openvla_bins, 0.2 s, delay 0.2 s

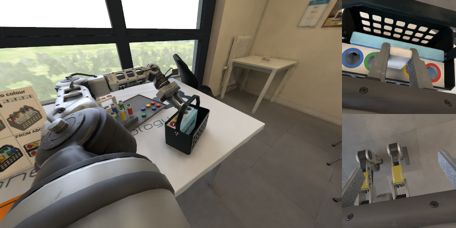R 369 171 11, 0 81 59, 53 50 -69, 110. L 53 -30 520, 66 75 2, -54 49 -68, 28. Base. Head 58 36. Camera 1192, 0 -81 -59

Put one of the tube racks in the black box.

128 128 128 128 128 128 255 128 129 128 128 128 128 110 128 128 128 128 128
